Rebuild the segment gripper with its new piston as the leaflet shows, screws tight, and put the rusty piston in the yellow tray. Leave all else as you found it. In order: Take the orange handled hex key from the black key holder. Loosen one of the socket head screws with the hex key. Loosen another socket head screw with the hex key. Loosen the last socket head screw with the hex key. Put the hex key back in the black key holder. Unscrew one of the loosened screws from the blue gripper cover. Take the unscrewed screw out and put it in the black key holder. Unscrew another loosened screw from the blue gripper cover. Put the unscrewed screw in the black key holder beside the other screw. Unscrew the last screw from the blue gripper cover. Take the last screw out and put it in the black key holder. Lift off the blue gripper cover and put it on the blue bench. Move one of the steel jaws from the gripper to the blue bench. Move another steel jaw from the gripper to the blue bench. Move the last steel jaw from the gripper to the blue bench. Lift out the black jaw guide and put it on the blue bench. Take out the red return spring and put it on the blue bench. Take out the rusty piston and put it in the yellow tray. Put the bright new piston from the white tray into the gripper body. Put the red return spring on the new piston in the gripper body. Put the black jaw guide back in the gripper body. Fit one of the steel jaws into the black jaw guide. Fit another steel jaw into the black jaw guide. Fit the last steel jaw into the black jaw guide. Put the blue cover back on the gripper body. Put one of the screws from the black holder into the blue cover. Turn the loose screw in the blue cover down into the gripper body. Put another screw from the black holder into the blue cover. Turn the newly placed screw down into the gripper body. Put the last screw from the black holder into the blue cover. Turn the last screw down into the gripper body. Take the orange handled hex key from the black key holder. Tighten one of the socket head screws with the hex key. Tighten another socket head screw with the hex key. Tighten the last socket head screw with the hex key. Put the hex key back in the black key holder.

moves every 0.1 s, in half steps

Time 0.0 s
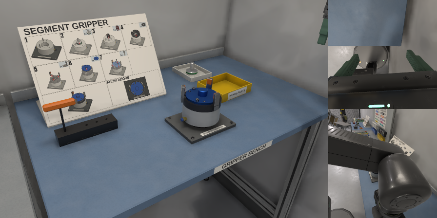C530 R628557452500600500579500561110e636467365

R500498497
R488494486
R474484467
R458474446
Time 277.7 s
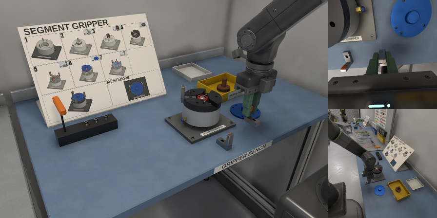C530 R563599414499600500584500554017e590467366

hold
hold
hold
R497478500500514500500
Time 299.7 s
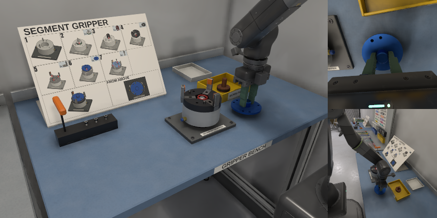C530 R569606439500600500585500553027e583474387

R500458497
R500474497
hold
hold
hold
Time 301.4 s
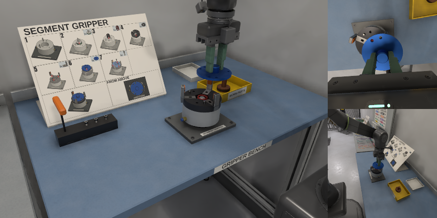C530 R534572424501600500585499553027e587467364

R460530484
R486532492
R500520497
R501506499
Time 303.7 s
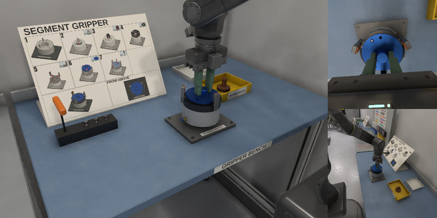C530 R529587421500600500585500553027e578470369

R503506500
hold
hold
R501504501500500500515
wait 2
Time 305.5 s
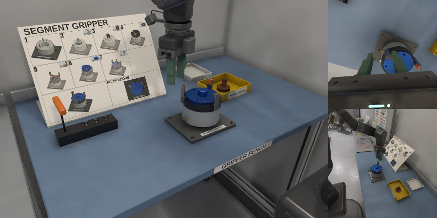C530 R506577419500600500548500588042e569473369

R394518490500438500500
R396522490499438501500
R398526491500438503500
R399532493500438503500
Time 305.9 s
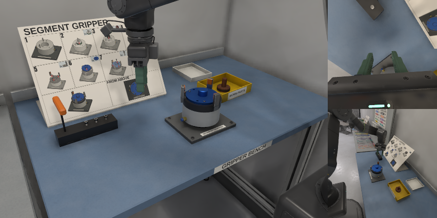C530 R483582417500600500503500600042e552482372

R401538494500438503500
R406548494500440500500
R419558492501442501500
R443558493500454503500
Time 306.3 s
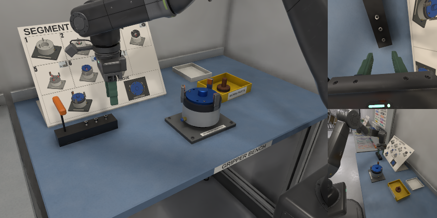C530 R462593415501600500459500591042e535496374

R473550496500472503500
R494534500500486503500
R503514500
R503500500500500500500
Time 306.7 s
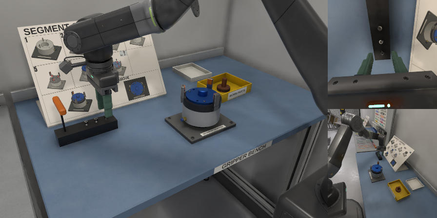C530 R458601415500600500446500584042e531500374

R503498500
hold
hold
hold
R506496500
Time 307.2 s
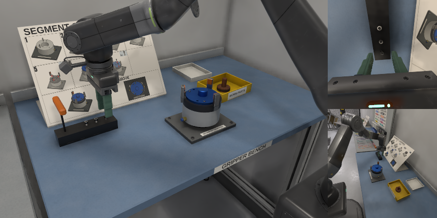C530 R459601415500600500446500584042e531500374

hold
hold
hold
R501504499500500500478
R501512499
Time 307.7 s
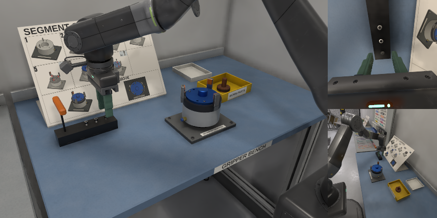C530 R459601415500600500447500584042e531500374

R501516499
R503514500
R503510500
R503506500
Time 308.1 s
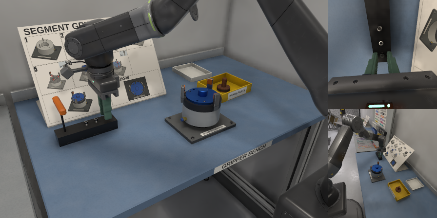C530 R459605415500600500447500584020e530502375

R501502499
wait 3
R503498500500500500480
hold
hold
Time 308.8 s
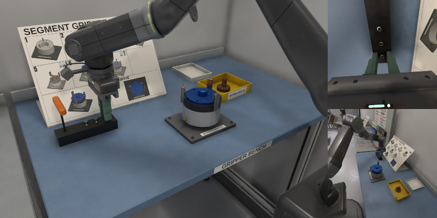C530 R459605415500600500447500584020e529502375

hold
hold
hold
R503486500
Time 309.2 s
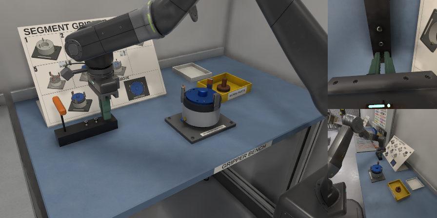C530 R459605415500600500447500584009e529502375

R503466500
R501452499
R501452499
R501464499
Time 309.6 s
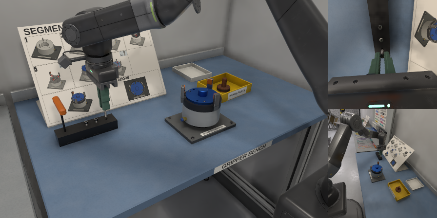C530 R459597415500600500447500585009e532499374

hold
hold
hold
hold
R517478502501486501500
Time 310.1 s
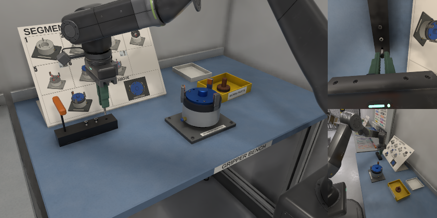C530 R458595415500600500447500584009e532499374

R533456506501472501500
R560444513500458500500
R581444519499446499500
R595448519500440500500
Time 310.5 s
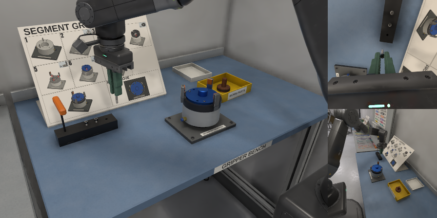C530 R470585418500600500424500565009e542489373

R601456519500440500500
R602464517500440500500
R604468518500440500500
R608472520501438499500
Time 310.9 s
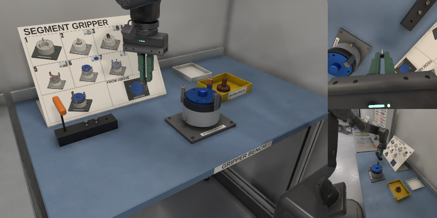C530 R491577422499600500403499525009e559478372

R612476524501438499500
R612484524500440497500
R608492523499442499500
R591508517500448500500
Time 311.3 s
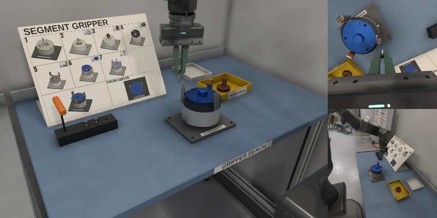C530 R515574427500600499402500481009e574472371

R567522514501458499500
R537530507501474499500
R513528504500488500500
R503518500
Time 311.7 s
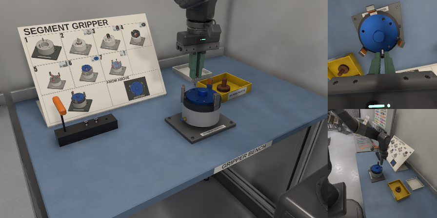C530 R524579429500600500408500461009e576471372

hold
hold
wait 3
R500500497
hold
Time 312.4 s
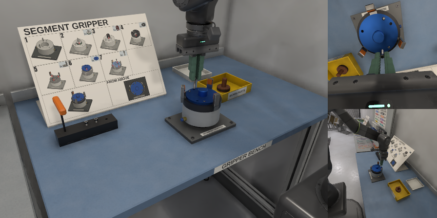C530 R524580429500600500408500460009e576471372

hold
hold
R501502501
R500506503500494500500
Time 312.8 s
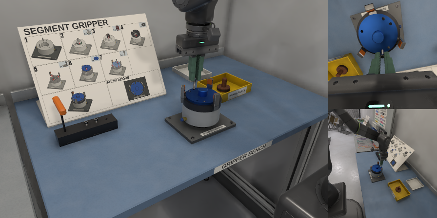C530 R524581429500600500408500460009e576471372

R501510501500462500500
R501510499501432501500
R501504499501448501500
R501500499500480500500
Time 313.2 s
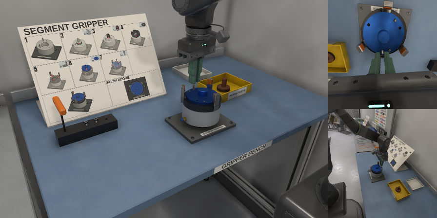C530 R523583430500600500427500431009e575472373

hold
hold
R503510497
R503522497
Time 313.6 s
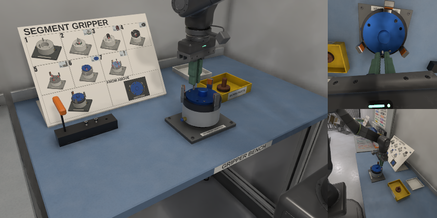C530 R524584429500600500428500431009e574472373

R501524499
R500520500500508500500
R500510500500544500500
R500502500501582501500
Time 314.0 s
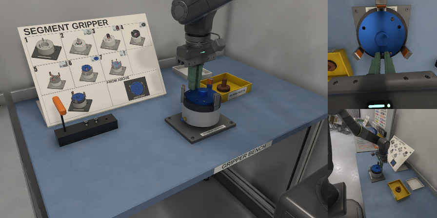C530 R524588429500600500414500448009e572473375

R500498500501602501500
R500498500500606500500
R500498500500606500500
R500498500500606500500
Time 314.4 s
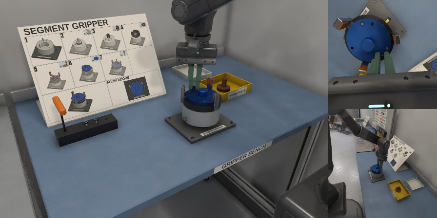C530 R523588429500600500403500524008e572473375

R500498500500606500500
R500498500501606501500
R500498500501606501500
R500498500500606500500
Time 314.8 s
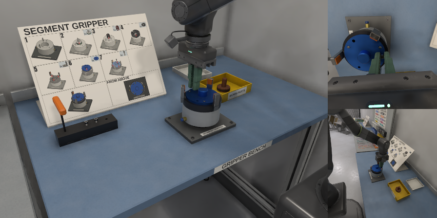C530 R523588429500600500449500586008e572473374

R500498500500606500500
R500498500500606500500
R501498499500606500500
R503498500501606501500
